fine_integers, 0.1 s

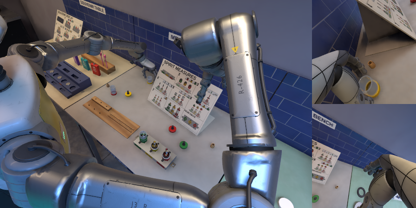R 600 -205 500, 0 0 -100, 100 0 0, 104, tips 9 -10 133, 25 112 135, 7 113 135, -11 113 131. L 730 481 44, 0 0 -100, -71 70 0, 58, tips 13 -14 134, 25 -88 135, 7 -88 135, -11 -44 71. Base. Camera 226 -494 892, 35 60 -72, 87 -49 1
60021,-20524,50004,-22203,-22212,34,10370,876,-993,13308,2489,11226,13491,651,11268,13534,-1138,11309,13134,73050,48122,4389,12066,-28970,42,5784,1257,-1386,13384,2511,-8787,13532,702,-8794,13510,-1076,-4367,7104,0,0,0

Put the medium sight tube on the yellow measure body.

60028,-20532,49996,-22196,-22207,22,10370,878,-985,13311,2491,11221,13493,655,11266,13535,-1140,11305,13136,73074,48112,4393,12068,-28970,47,5306,1357,-1786,13384,2511,-8487,13532,702,-8494,13510,-1079,-4385,7083,3,3,-4
